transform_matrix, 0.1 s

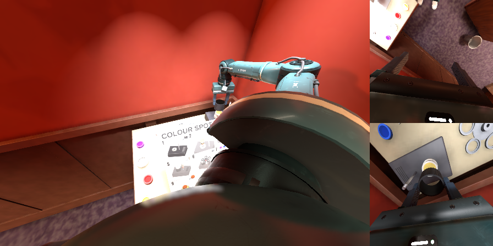R 318 -671 156, -3 -2 -100, 76 65 -3, 59. L 435 165 490, 0 0 -100, 0 100 0, 110. Base. Head -50 44. Camera 82 -63 585, 46 -55 -70, -77 -64 0
right matrix: -0.654 0.756 -0.026 0.318 0.756 0.654 -0.015 -0.671 0.005 -0.030 -1.000 0.156; gripper: 0.059
left matrix: -1.000 0.000 0.000 0.435 0.000 1.000 0.000 0.165 0.000 0.000 -1.000 0.490; gripper: 0.110
base: 0.000 0.000 0.000
head: -0.872 0.772

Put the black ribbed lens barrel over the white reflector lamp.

right matrix: -0.656 0.755 -0.023 0.318 0.755 0.656 -0.015 -0.670 0.004 -0.028 -1.000 0.155; gripper: 0.049
